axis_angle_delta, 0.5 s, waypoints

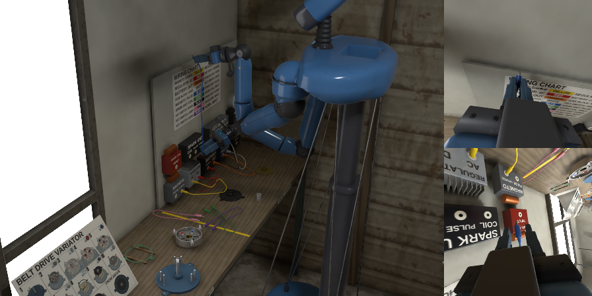R 558 -9 254, 56 69 -45, -78 62 -2, 32. L 582 -1 694, 97 0 -25, 0 -100 0, 11. Base. Camera -463 1941 1256, 39 -82 -41, -90 -43 1

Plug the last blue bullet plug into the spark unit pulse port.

right position: 0.0 0.0 0.0; rotation: -0.42 0.91 0.01 0.3; gripper: 0.0
left position: 0.0 0.0 0.0; rotation: -0.30 -0.14 -0.94 0.3; gripper: 0.0
base: 0.0 0.0 0.0
